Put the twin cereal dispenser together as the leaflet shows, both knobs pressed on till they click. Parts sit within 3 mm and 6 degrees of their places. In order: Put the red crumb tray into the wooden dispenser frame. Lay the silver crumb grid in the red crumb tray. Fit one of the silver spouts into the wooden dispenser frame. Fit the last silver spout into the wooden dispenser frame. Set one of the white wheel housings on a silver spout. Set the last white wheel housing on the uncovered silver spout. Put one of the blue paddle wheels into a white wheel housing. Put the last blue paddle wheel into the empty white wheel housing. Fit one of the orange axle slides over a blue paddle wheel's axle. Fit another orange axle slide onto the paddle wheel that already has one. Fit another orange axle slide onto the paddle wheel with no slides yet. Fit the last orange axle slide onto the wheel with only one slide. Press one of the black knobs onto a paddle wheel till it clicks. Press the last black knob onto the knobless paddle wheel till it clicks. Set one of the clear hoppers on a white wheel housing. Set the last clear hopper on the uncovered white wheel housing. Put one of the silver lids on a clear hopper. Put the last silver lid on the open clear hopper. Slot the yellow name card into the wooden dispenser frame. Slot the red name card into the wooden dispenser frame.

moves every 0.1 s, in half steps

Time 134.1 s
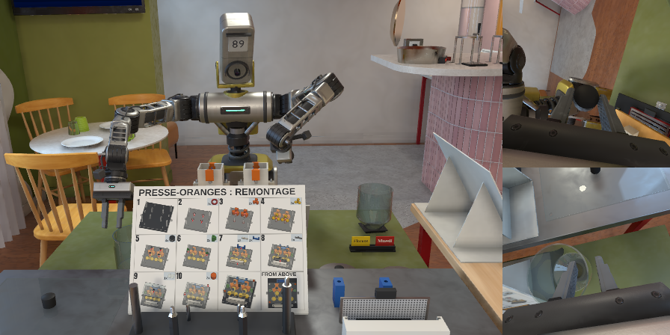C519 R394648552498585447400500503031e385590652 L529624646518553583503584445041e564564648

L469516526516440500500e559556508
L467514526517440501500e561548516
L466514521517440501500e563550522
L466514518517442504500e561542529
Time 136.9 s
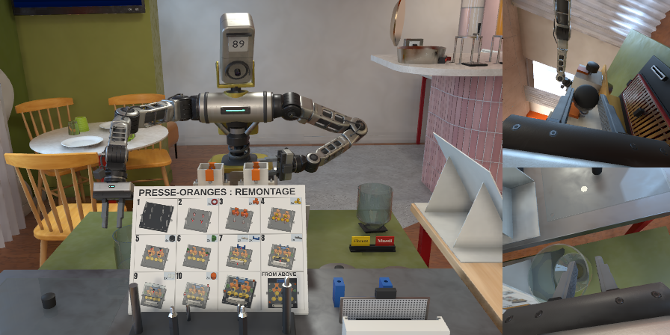C519 R394648552499585447400500502031e385591652 L501639658405496468493599510041e605620721

L490510495495446512500e412588640
R500500500 L494510492492448512500
L496506493494460508500
L498504494497478505500
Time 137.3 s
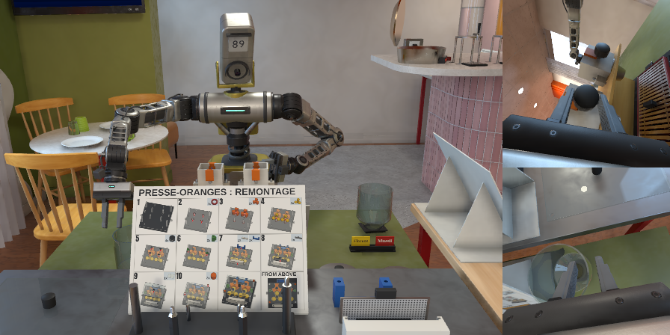C519 R394648552499585447400500502031e385591652 L500640657422488439483599501041e587635747

hold
hold
hold
L500500500500500500500
L502500496
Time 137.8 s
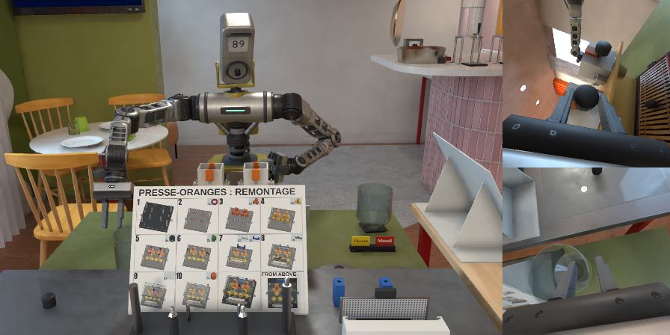C519 R394648552499585447400500502031e385591652 L500641657423487438483598501041e584637749

L504502492
L501502489
L499500490
L499500490
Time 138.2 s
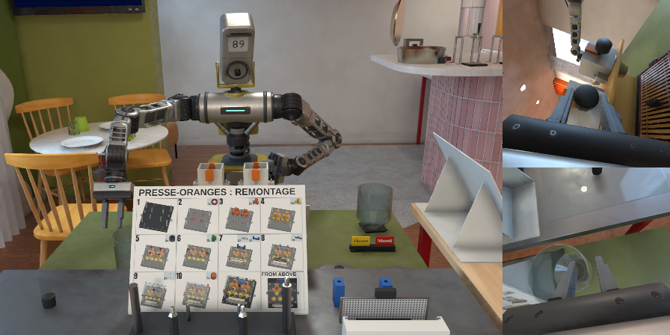C519 R394648552499585447400500502031e385591652 L500641655423487438483599500041e584638747

L500500487
L500500487
L501500489
L501500489
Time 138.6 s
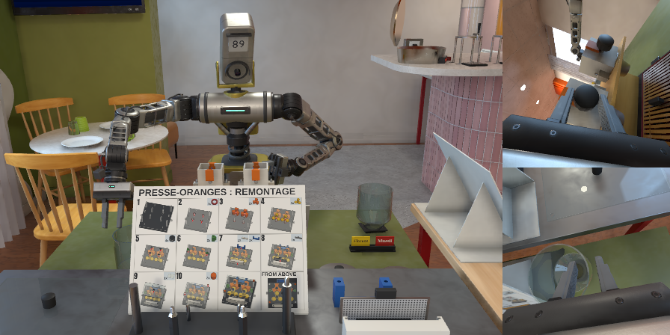C519 R394648552499585447400500502031e385591652 L500641652423487438483599500041e585639744

L499500490
L499500490
L498500491
hold
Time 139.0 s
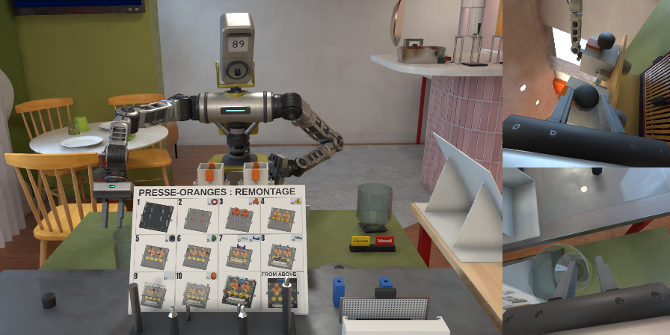C519 R394648552499585447400500502031e385591652 L500641651422487438483598501041e586640742

L499502493
hold
hold
L500500500
L500500506
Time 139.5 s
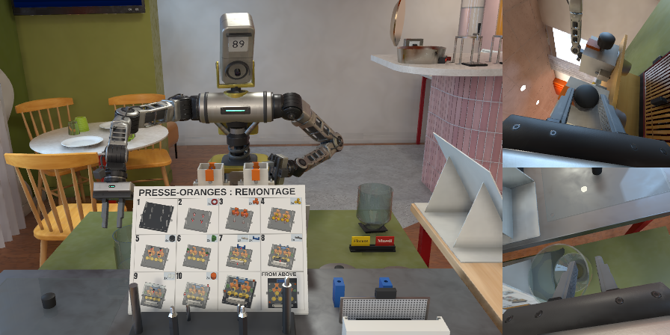C519 R394648552499585447400500502031e385591652 L500641651423487438483598500041e585640742

L500500506
hold
hold
L498500501500500500514
hold
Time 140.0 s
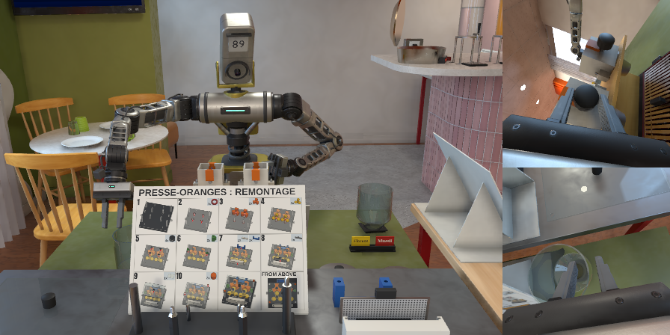C519 R394648552499585447400500502031e385591652 L500641651423487438483599500045e585640743

hold
hold
R503504500 L503500503
R502526499500502500500 L501500517
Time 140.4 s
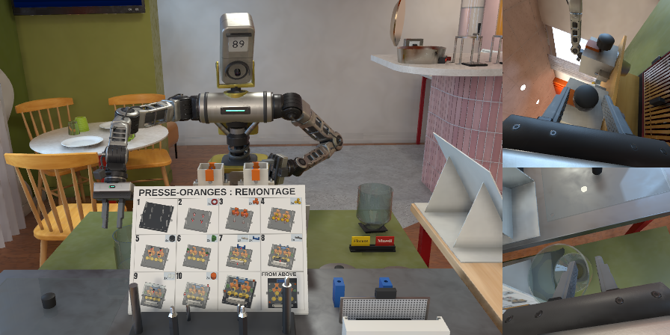C519 R394649552499585447400500503031e385591652 L500641652423487438483599500055e585639743

R503550497 L502500533
R502560499 L500500537
R500554500 L500500531
R498532501
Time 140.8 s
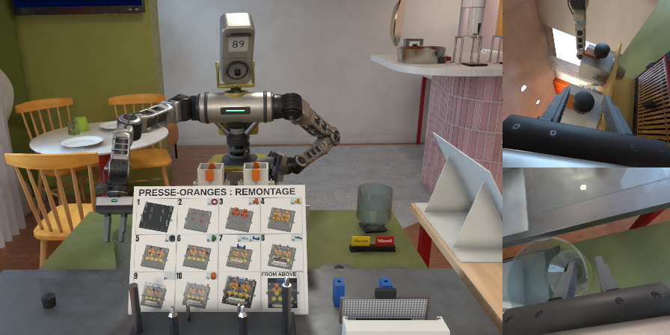C519 R394660552498585447400500503031e387597651 L500641659423487438483599501055e583635751

R498512501 L501500504
hold
R498500501500500500469
hold
hold
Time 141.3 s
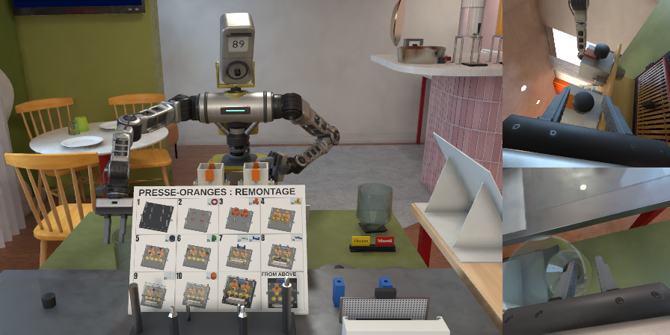C519 R394661552498585447400500503031e387597651 L500641659423487438483599500055e583635752

hold
hold
hold
hold
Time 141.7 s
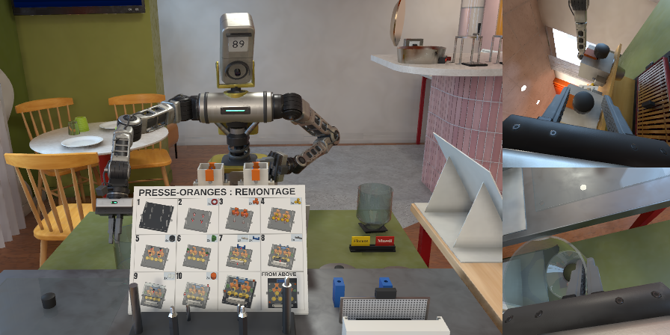C519 R394660552498585447400500503005e387597651 L500641659423487438483599500055e583635752

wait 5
R499500498
hold
hold
hold
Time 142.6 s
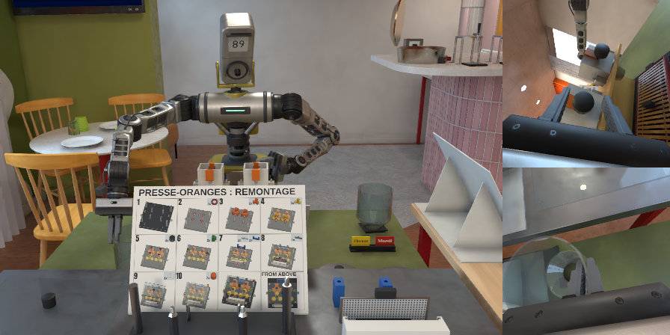C519 R394660552498585447400500503005e387597651 L500641659423487438483599500055e583635752

R502480499 L510504505505520496500
R503458503 L523510509508540491500
R508430522e466450521 L534512513510552487500e562466443
R513416549 L539512515508556485500e582428399
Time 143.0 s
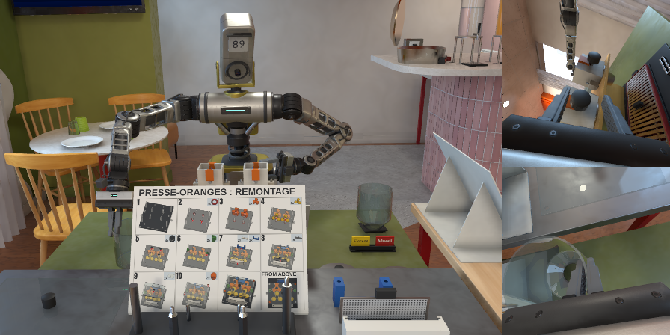C519 R395653554498585447400499503005e384592653 L504642661410493458489599508055e595629741

R515406571498502501500 L538516517507556484500e587412374
R519408578498502501500 L542516512507558484500e564422378
R521410584498500501500 L544514512504558483500
R523414586498500501500 L544514515501556483500
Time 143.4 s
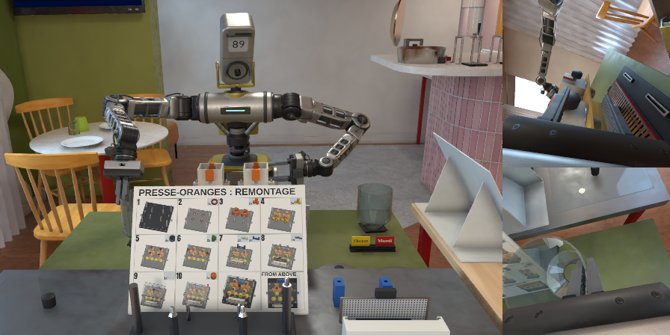C519 R398634570496584446400498504005e372580665 L513645664400506498506599514055e608614718

R526426575 L542512512501548486500
R526436562500502500500 L535512510501542486500e497510456
R525440555 L529510510500538487500e499498449
R528440552 L531510508498538488500e500490448
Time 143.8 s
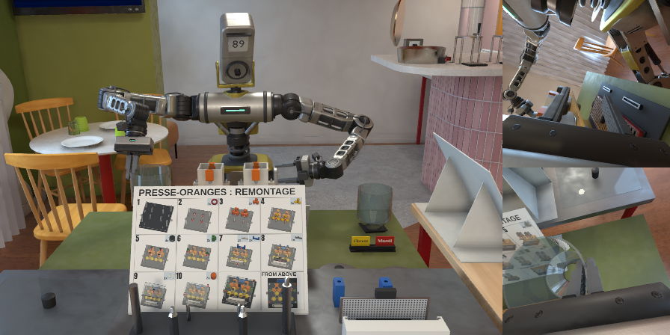C519 R404620584494584445400497505005e366575673 L521648666406516530520597510055e608614707

R534442553 L533508508497538490500e497490447
R537440553 L535508507497540490503e493494446
R545432559 L541512508494546487500e489504447
R551422567499500498500 L549514508493552485493e485512448
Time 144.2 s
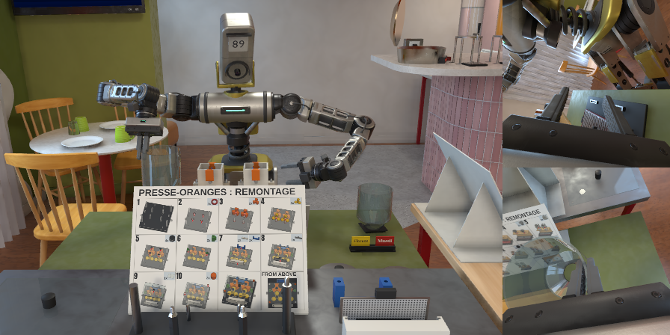C519 R411607595495584446400497505005e365570678 L529650668421525556530595500058e607613696

R559422573 L556514510491556486500e480518449
R565430576 L557514509490558485500e479516450
R574446584502498499500 L558514506488558486500e480502449
R582464591503498497500 L557512502487558488495e482490447
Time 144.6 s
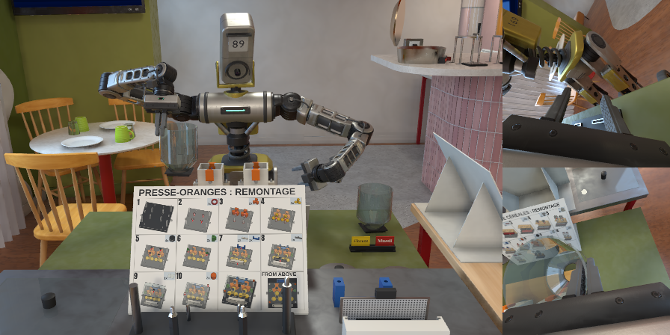C519 R425593612495583445400497504005e368562679 L541653669453536580535591479051e603615685

R578486586 L553508497487554490500e484480450
R570504577502500496500 L546504492486550493500e488462452
R562514568503498495500 L544500487485548494500e487442448
R555516559 L547494481485552494500e486432449
